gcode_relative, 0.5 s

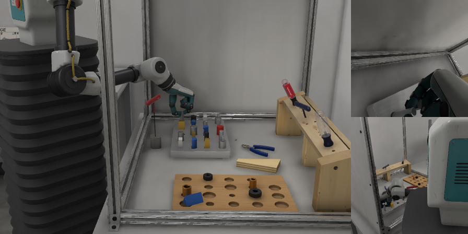R 356 -338 833, 3 -16 -99, 100 -9 4, 2, tips 17 32 107, 19 54 108, 7 45 63, -10 43 56, -22 42 51. Base. Camera -560 -1462 1315, 58 75 -32, 79 -62 -1

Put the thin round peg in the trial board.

G91 G1 X0.3 Y0.3 Z-5.9 A0.0 B0.0 C0.0 S0.0
